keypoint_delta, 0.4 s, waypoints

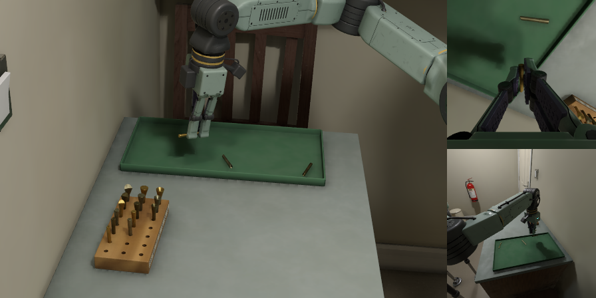R -28 700 1343, -12 99 2, 43 7 -90, 7. Base. Camera 790, 2 49 87, 100 -4 0

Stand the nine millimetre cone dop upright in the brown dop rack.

R511492455455488495461495517 B500500500
